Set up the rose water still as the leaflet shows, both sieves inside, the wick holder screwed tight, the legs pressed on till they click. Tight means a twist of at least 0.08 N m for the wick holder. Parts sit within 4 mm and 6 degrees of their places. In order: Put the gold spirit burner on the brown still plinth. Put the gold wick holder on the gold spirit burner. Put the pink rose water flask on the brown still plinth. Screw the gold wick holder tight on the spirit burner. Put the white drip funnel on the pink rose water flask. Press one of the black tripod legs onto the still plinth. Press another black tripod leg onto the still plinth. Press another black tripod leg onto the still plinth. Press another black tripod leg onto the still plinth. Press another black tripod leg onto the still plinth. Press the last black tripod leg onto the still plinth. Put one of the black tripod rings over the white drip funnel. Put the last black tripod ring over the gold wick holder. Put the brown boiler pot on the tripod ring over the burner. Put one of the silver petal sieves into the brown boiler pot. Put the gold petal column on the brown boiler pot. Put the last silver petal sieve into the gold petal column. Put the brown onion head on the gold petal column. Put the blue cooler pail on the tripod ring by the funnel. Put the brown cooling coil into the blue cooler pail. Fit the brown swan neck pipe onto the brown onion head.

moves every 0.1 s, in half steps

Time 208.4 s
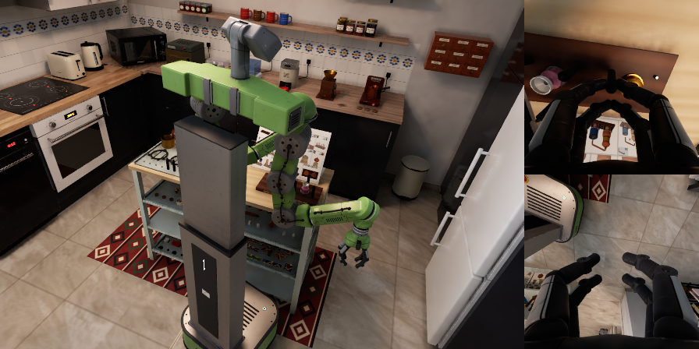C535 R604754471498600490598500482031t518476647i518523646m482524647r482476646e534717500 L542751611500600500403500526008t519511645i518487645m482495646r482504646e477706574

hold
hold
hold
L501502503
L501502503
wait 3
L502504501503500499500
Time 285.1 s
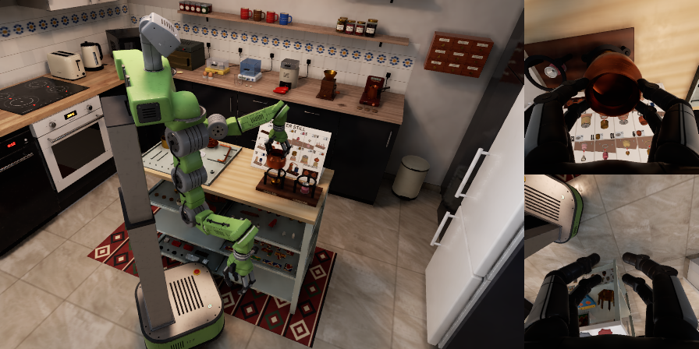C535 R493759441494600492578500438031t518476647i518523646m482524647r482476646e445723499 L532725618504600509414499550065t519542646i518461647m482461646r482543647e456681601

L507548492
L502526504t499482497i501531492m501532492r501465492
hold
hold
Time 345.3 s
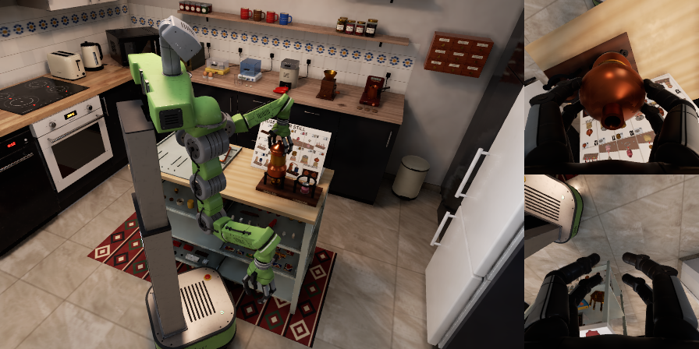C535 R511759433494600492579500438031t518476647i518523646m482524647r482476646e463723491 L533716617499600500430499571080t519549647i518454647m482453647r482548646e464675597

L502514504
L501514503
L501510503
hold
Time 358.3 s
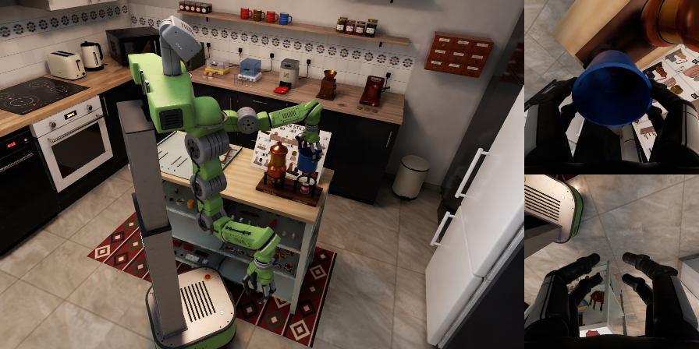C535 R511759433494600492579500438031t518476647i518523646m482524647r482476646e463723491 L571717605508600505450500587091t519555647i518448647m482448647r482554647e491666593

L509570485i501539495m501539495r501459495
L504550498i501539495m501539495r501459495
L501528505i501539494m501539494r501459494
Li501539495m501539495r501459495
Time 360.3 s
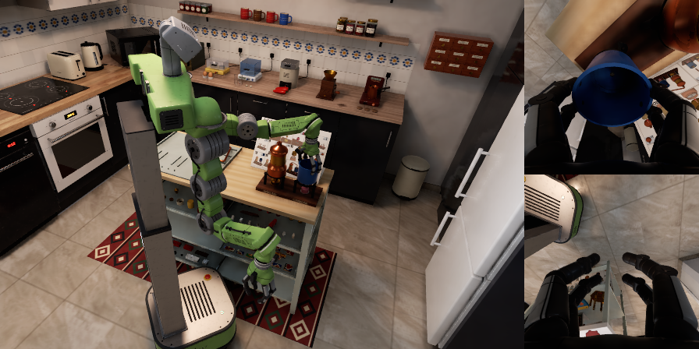C535 R511759433494600492579500438031t518476647i518523646m482524647r482476646e463723491 L572730602508600505450500587091t519555647i518448647m482448647r482554647e491672591

L502510504i502539495m502539495r502459495
L501512503i502538495m502539495r502459495
L501512503i502539495m502539495r502459495
L501514503i502539494m502539494r502459494
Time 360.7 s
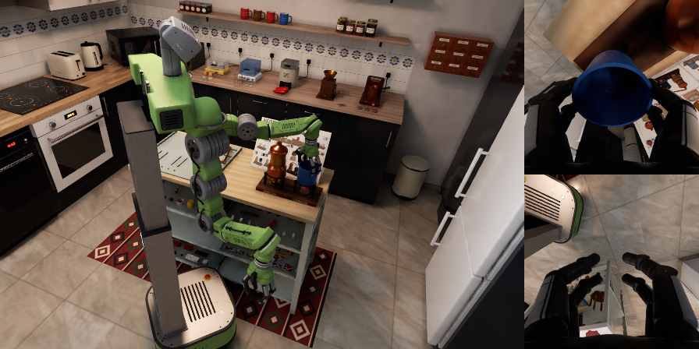C535 R511759433494600492579500438031t518476647i518523646m482524647r482476646e463723491 L572732602508600505450500587091t519555647i518448647m482448647r482554647e491673591

L503510502i502539494m502539494r502459494
Li502539495m502539495r502459495
L502508504500500500500i502538495m502539495r502459495
Li502538495m502539495r502459495
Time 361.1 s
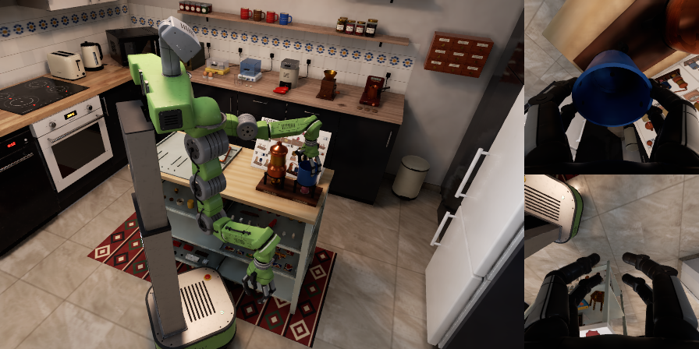C535 R511759433494600492579500438031t518476647i518523646m482524647r482476646e463723490 L572732602509600505450500587091t519555647i518448647m482448647r482554647e491673591

Li502538495m502539494r502459494
Li502538495m502539494r502459494
L502504504i502538495m502539495r502459495
Lt499488501i501520500m501520500r501479500
Lt500501500i500501500m500501500r500500501
Li500499500m500499500r500501500
Lt500501500i500499500m500499500r500501500
Lt500501500i500498500m500499500r500501500
Lt500502500i500498500m500498500r500502500
Lt499507499i500492500m500492500r500507500
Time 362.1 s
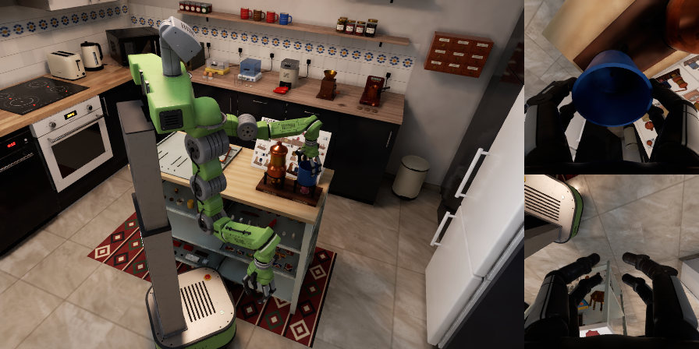C535 R511759433494600492579500438031t518476647i518523646m482524647r482476646e463723490 L572732602509600505450500587097t519558647i518445647m482445647r482557647e491673591

Lt499506500m500491500
Lt499503500m500494500r500504500
hold
L501490503
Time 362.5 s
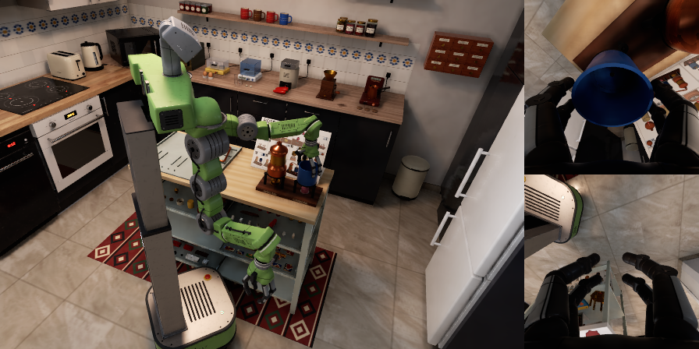C535 R511759433494600492579500438031t518476647i518523646m482524647r482476646e463723490 L572733602509600505450500587109t518563647i518438647m482437647r482563647e491673591

L501466503t500499499i500500499
L500440507t500492499i500504499m500504499r500496499
L497416517t500488499i500509499m500510499r500490499
L483412539499496502500t500489500i500512500m500511500r500489500
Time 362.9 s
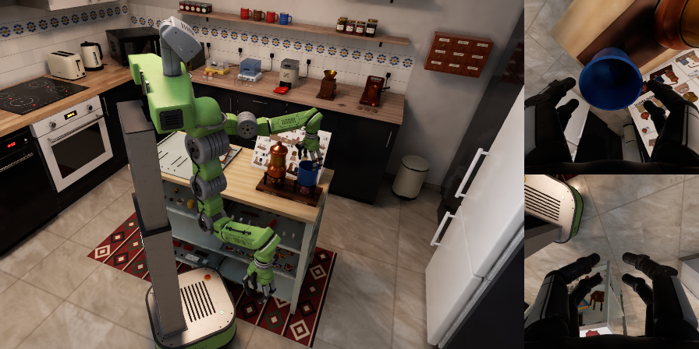C535 R511759433494600492579500438031t518476647i518523646m482524647r482476646e463723490 L571721603509599505450500587098t518556646i518442646m482442647r482558647e491669592

L466422571499490502500t500493500i500513500m500512500r500488500
L452442595499480502500t500496500i500513500m500513500r500487500
L445460609499472502500t500497500i500512500m500512500r500488500
L442478615499470502500t500495500i500512500m500512500r500488500
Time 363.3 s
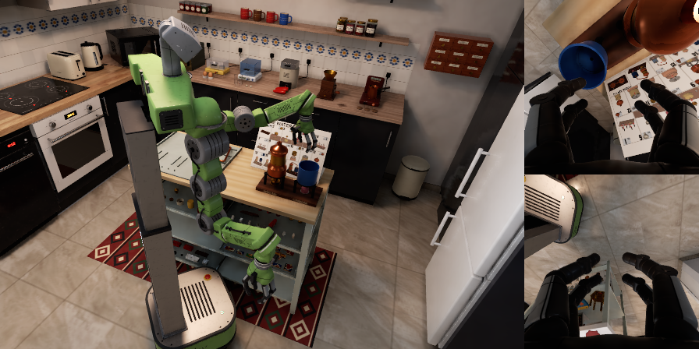C535 R511759433494600492579500438031t518476647i518523646m482524647r482476646e463723491 L562707620509599506440501580075t518548646i518457646m482456646r482544647e486666600

L439488615499470502500t500493500i500512500m500512500r500488500e466492540
L438494614498470503500t500492500i500512500m500512500r500488500
L432496611498472503500t500491500i500505500m500505500r500495500
L427500608499472502500t500488500i500505500m500505500r500495500
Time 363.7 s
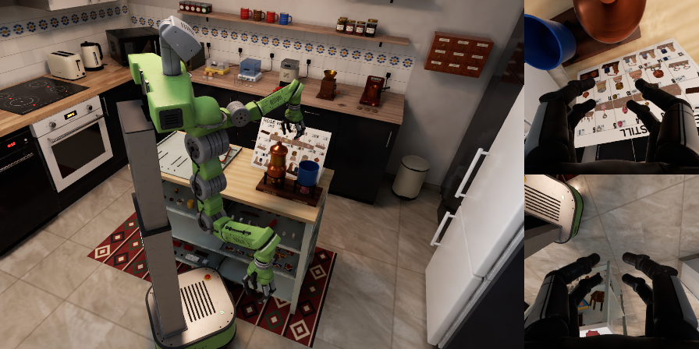C535 R511759433494600492579500438031t518476647i518523646m482524647r482476646e463723491 L549704642507600506425501566054t518539646i518470646m482469647r482531647e479666610

L423500603499470502500t500488500m500504500r500497500
L417502597498466503500t500495499i500511498m500511498r500489498
L410502590496464502500t500499500i500501500m500502500r500498500
L402504583496462502500t500497500i500503500m500503500r500496500
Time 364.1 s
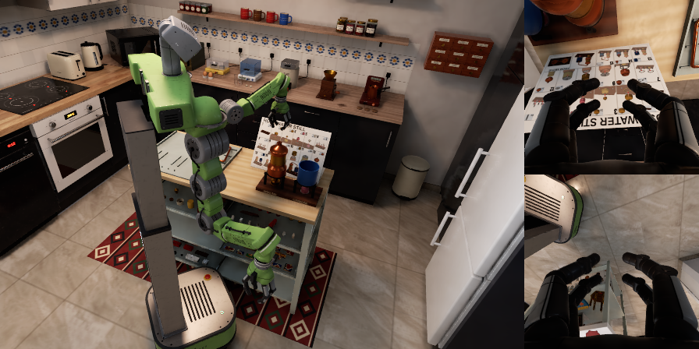C535 R511759433494600492579500438031t518476647i518523646m482524647r482476646e463723490 L531703662505600506411502546038t518530646i518476646m482476646r482524646e469668619

L397506573495460504500t500498501i500496501m500497501r500503501e441500513
L393510568495460504500e436494508
Re506498494 L391514564493462503500m500498500e436490505
L390520562493464503500e437494504
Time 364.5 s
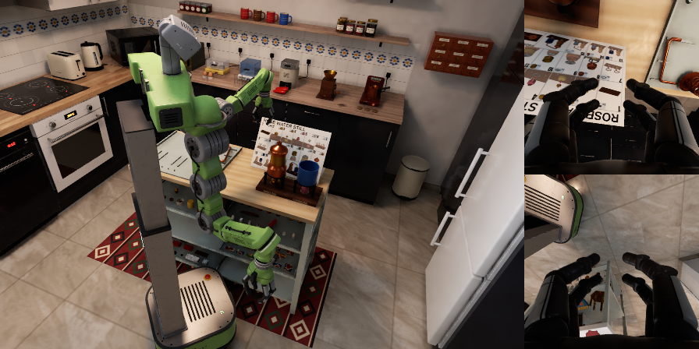C535 R511759433494600492579500438031t518476647i518523646m482524647r482476646e463722491 L508704675503600503402502520040t518528647i518473646m482473647r482527647e457668623

L390522562495466504500r500501500e441502504
L392524566496468502500e445508506
L392528566496470502500e448512508
L392532566496472502500e449514511
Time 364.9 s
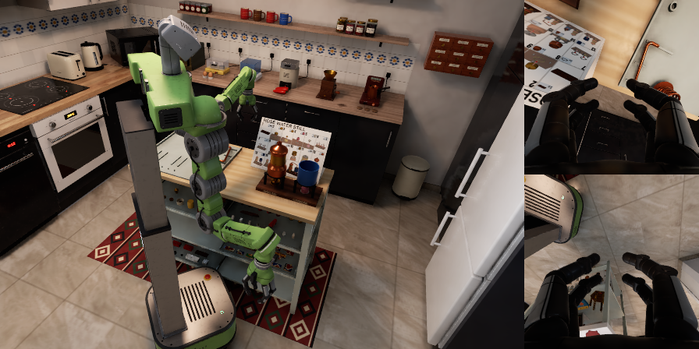C535 R511759433494600492579500438031t518476647i518523646m482524647r482476646e463723490 L485708688502600500400502497040t518528647i518472647m482473646r482528647e446669627

L395534565498472503500e452516513
L396534568499472502500e454514514
L396536568499472502500e454512519
L394538567499474502500
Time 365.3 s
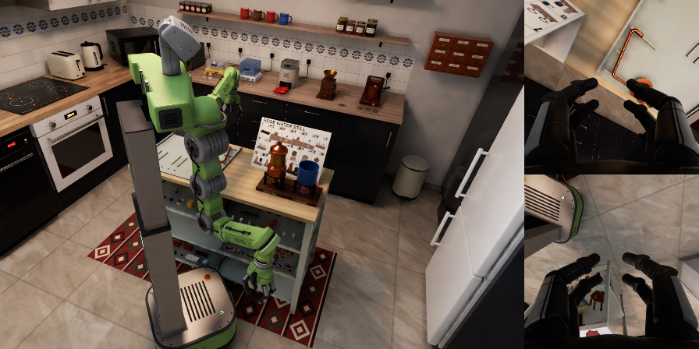C535 R511759433494600492579500438031t518476647i518523646m482524647r482476646e464723490 L463715700501600499403501477040t518528647i518472647m482473646r482528647e437672634

L397542566499472502500
L398546567497470501500
L399550565497466501500
L407552560500472500500
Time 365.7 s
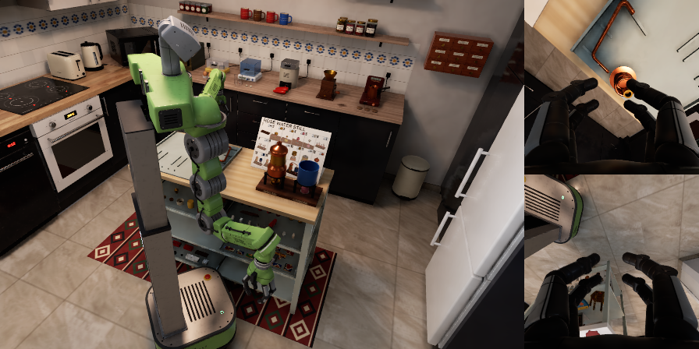C535 R511759433494600492579500438031t518476647i518523646m482524647r482476646e464723490 L441723713501600496410500456040t518528647i518472647m482473646r482528647e428674643

L421558553
L446558539
L474554524
L492542514502500501500
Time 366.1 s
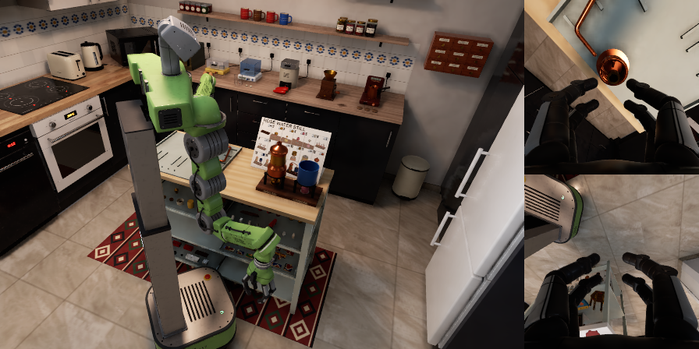C535 R511759433494600492579500438031t518476647i518523646m482524647r482476646e464723490 L429734720502600497413500451040t518528647i518472647m482473646r482528647e423676648

hold
L503510507
hold
hold
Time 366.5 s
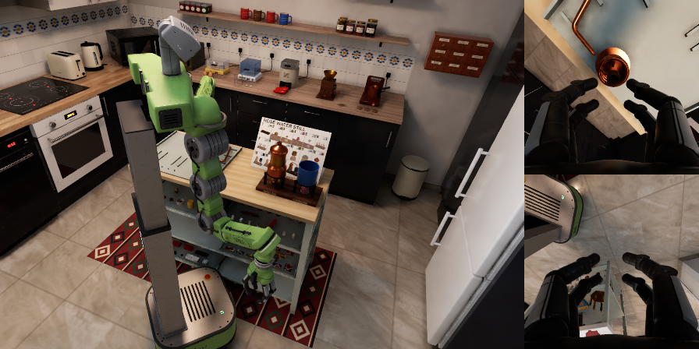C535 R511759433494600492579500438031t518476647i518523646m482524647r482476646e464723490 L428736720502600497413500451040t518528647i518472647m482473646r482528647e423677648

L499520506
L498532503
L500536504
L501530505
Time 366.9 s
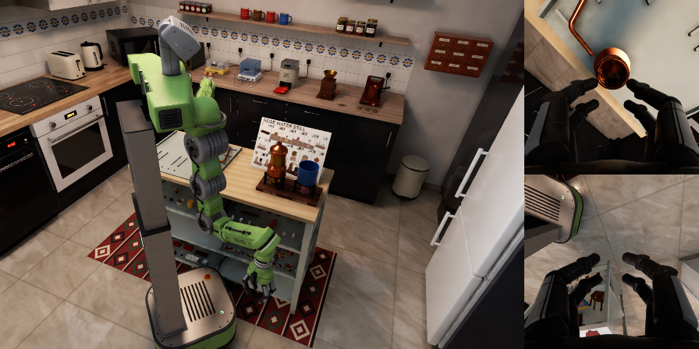C535 R511759433494600492579500438031t518476647i518523646m482524647r482476646e464723490 L428740720502600497413500451040t518528647i518472647m482473646r482528647e422679647

L503522507
hold
L500506507
Lt500497500i500503500m500502500r500497500
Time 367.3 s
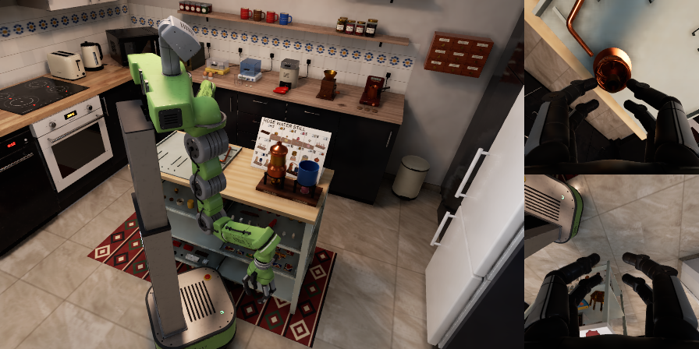C535 R511759433494600492579500438031t518476647i518523646m482524647r482476646e464723490 L428742720502600497413500451040t518528647i518472647m482473646r482528647e422680647

Lt500494500i500505500m500505500r500495500
Lr500495500
Lt500494500i500505500m500505500r500495500
Lt500494500i500505500m500505500r500495500
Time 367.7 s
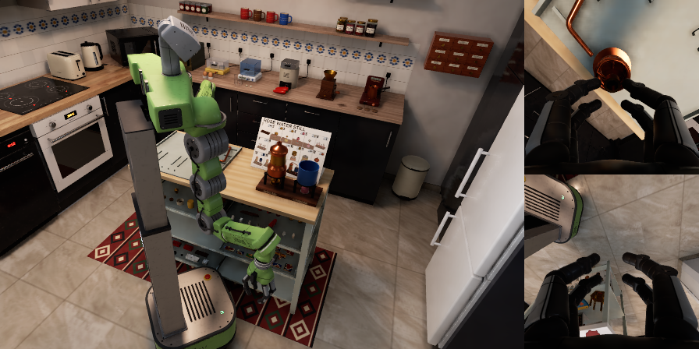C535 R511759433494600492579500438031t518476647i518523646m482524647r482476646e464723490 L428742720502600497413500451027t518521647i518478647m482478646r482522647e422680647

Lt500494500i500505500r500495500
Lt500494500i500505500m500505500r500495500
Lt500500499i500505500m500505500r500495500
Li500501500r500495500
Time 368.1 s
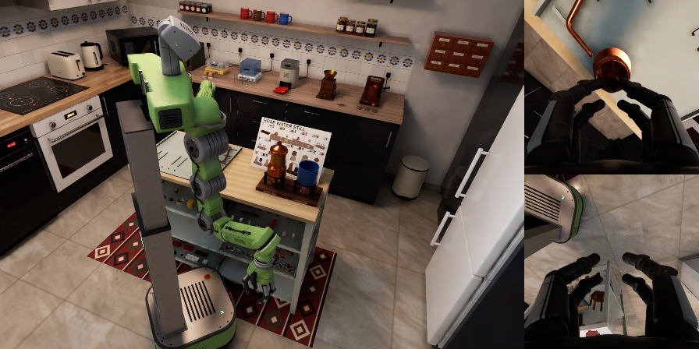C535 R511759433494600492579500438031t518476647i518523646m482524647r482476646e464723490 L428742720502600497413500451021t518518647i518482647m482483646r482516647e422680647

Lt500501499m500505500r500495500
Li500499500m500505500r500495500
Lr500495500
Lm500505500r500495500
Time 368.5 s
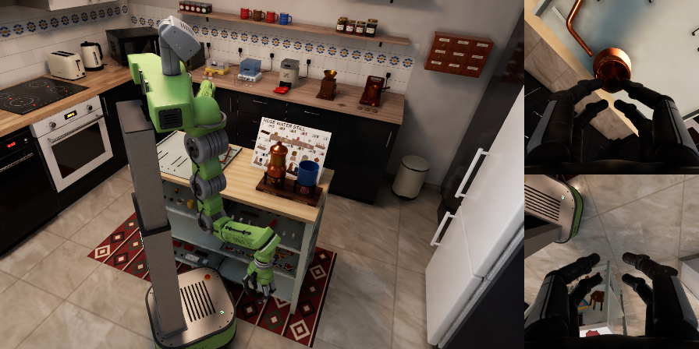C535 R511759433494600492579500438031t518476647i518523646m482524647r482476646e464723490 L428742720502600497413500451022t518519646i518481647m482488646r482511647e422680647

Lm500505500r500495500
Lm500505500r500494500
Lm500505500
Lt500495498i500508497m500507497r500493496
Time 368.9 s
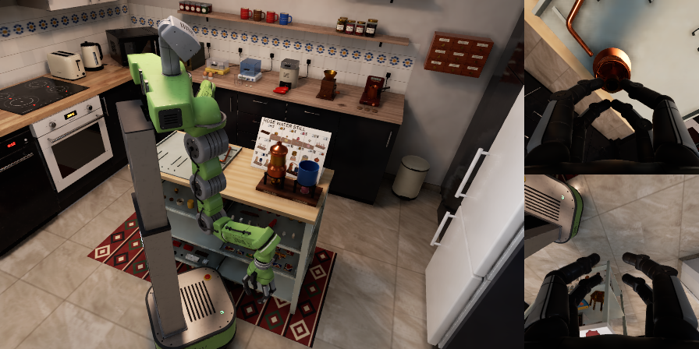C535 R511759433494600492579500438031t518476647i518523646m482524647r482476646e464723490 L428742720502600497413500451022t518519646i518481647m482492647r482506647e422680647

Lt500483493i500526489m500523487r500477486
Lt500473487i500538478m500535475r500465474
Lt500474487i500537479r500465475
Lt500474486m500534475r500465475
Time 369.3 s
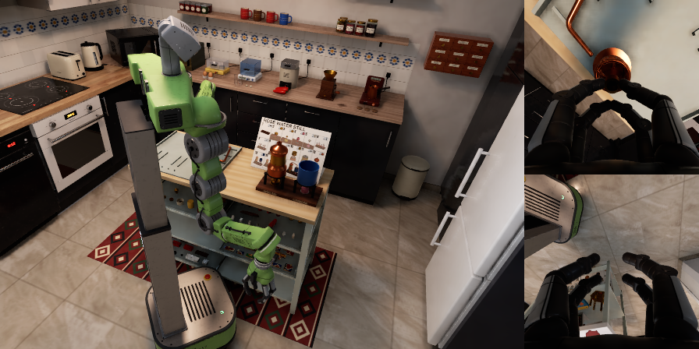C535 R511759433494600492579500438031t518476647i518523646m482524647r482476646e464723490 L428742720502600497413500451015t518516646i518485646m482495645r482504645e422680647

Lt500477488i500533481m500531479r500468478
Lt500483493i500525488m500524486r500476486
Lt500488496i500519492m500518491r500482491
hold
Lt500487495r500481490
hold
L500506507
hold
L500506507
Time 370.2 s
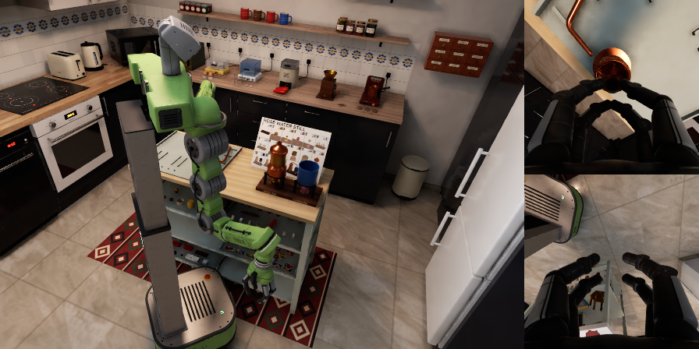C535 R511759433494600492579500438031t518476647i518523646m482524647r482476646e464723490 L428742720502600497413500451016t518517646i518485646m482494646r482505646e422680647

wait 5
Lt500493498i500510497m500510496r500490496
Lt500501500i500501500m500501500r500499500
Li500499500m500499500r500501500
Lt500502500i500499500m500499500r500501500
Lt500502499i500498499m500498499r500502499
Lt500503499i500498499m500498499r500502499
Lt500508500i500491500m500487500r500513500
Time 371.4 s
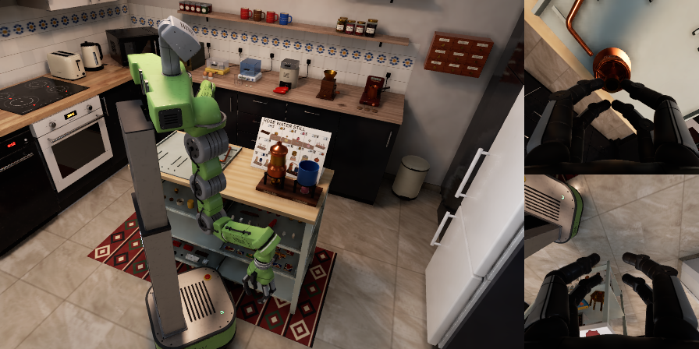C535 R511759433494600492579500438031t518476647i518523646m482524647r482476646e464723490 L428742720502600497413500451024t518521646i518481646m482491646r482508646e422680647

Lt500511501i500488501m500481501r500520501
Lt500508501i500491501
Lt500502500i500497500
hold
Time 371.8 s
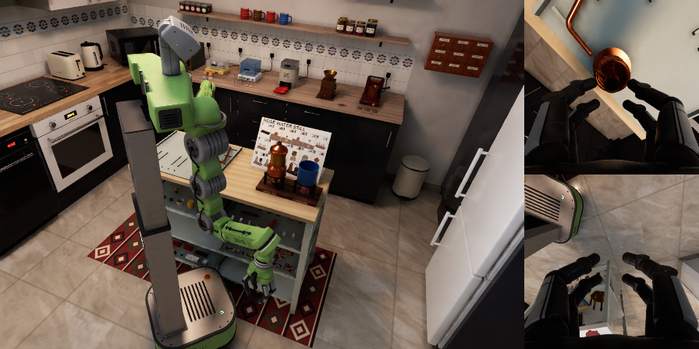C535 R511759433494600492579500438031t518476647i518523646m482524647r482476646e464723490 L428742720502600497413500451041t518529646i518472647m482473647r482527647e422680647

hold
L500496507
L500478507
L501464505
L504458505500498500500
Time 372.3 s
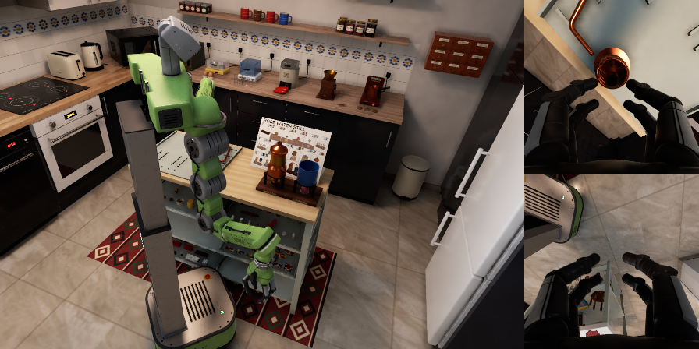C535 R511759433494600492579500438031t518476647i518523646m482524647r482476646e464723490 L428737720502600498413500451040t518528646i518472646m482473647r482527647e422679647

L504476505
L501508505
L499526506497502501500
hold
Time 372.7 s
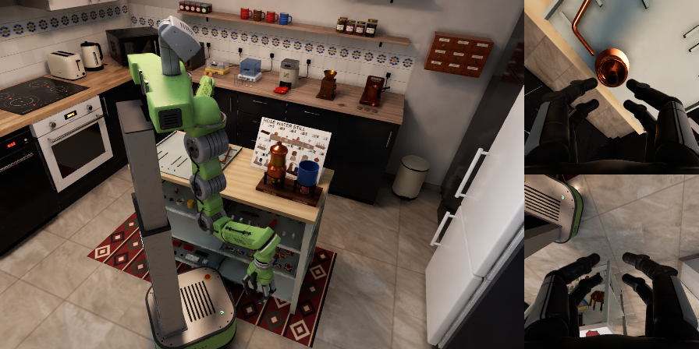C535 R511759433494600492579500438031t518476647i518523646m482524647r482476646e464723490 L428736719502600497413500450040t518528646i518472646m482473647r482527647e422678647

hold
hold
hold
L503518507
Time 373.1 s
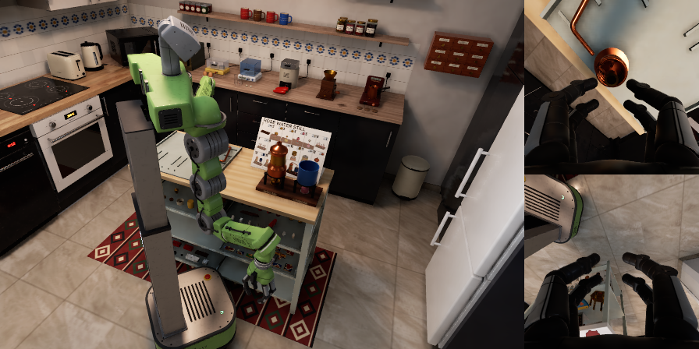C535 R511759433494600492579500438031t518476647i518523646m482524647r482476646e464723490 L428736720501600497413500451040t518528646i518472646m482473647r482527647e422678647

L502532508
L502536508500500500500
L499530509
L500520507
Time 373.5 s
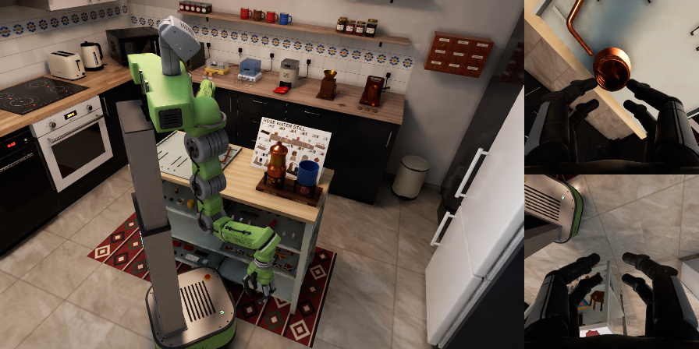C535 R511759433494600492579500438031t518476647i518523646m482524647r482476646e464723490 L428742720501600497413500451040t518528646i518472646m482473647r482527647e422680648

hold
hold
Lt500498500i500503500m500503500r500497500
Lt500496500i500505500m500505500r500494500
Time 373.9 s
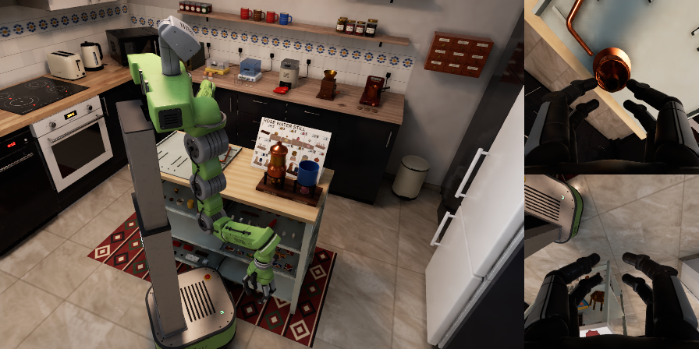C535 R511759433494600492579500438031t518476647i518523646m482524647r482476646e464723490 L428742720501600497413500451038t518527646i518473646m482474647r482526647e422680647

Lm500505500
Lt500496500i500505500m500505500r500494500
Lt500496500i500505500m500505500r500494500
Lt500496500i500505500m500505500r500494500
